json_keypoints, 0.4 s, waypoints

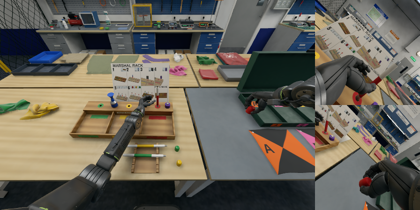R 467 -399 277, 0 0 -100, 100 4 0, 18, tips 13 24 104, 20 54 105, 5 54 105, -9 36 47, -19 35 43. L 680 32 145, 53 -85 -2, -85 -53 -1, 31, tips 13 -18 104, 17 -61 105, 3 -61 105, -10 -62 102, -24 -64 92. Base. Head 0 45. Camera 135 -2 639, 71 0 -71, 0 -100 0
{"right": {"points": [467.6, -399.0, 396.7, 448.3, -399.7, 276.8, 486.0, -398.4, 276.6], "thumb": [12.8, 23.7, 104.0], "index": [19.9, 53.7, 104.5], "middle": [5.2, 54.3, 104.8], "ring": [-8.8, 36.4, 46.6], "little": [-18.7, 35.3, 42.7]}, "left": {"points": [615.9, 133.7, 147.3, 658.4, 18.7, 144.2, 701.3, 45.7, 144.9], "thumb": [12.8, -17.9, 104.4], "index": [17.4, -61.3, 105.1], "middle": [2.9, -61.1, 104.9], "ring": [-10.2, -61.8, 102.3], "little": [-23.6, -63.6, 91.8]}, "base": [0.0, 0.0, 0.000], "head": [-0.001, 0.785]}

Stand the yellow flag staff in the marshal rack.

{"right": {"points": [467.7, -399.0, 396.6, 455.9, -399.6, 276.7, 478.5, -398.8, 276.6], "thumb": [13.2, 38.8, 99.1], "index": [18.9, 47.7, 102.7], "middle": [4.9, 44.4, 100.8], "ring": [-8.9, 36.6, 46.3], "little": [-18.3, 35.3, 42.8]}, "left": {"points": [561.0, 161.9, 203.0, 576.5, 49.0, 158.0, 623.4, 66.1, 158.9], "thumb": [12.7, -18.4, 104.5], "index": [17.4, -60.3, 105.1], "middle": [2.9, -61.3, 104.9], "ring": [-10.3, -61.1, 102.3], "little": [-23.5, -63.2, 91.8]}}
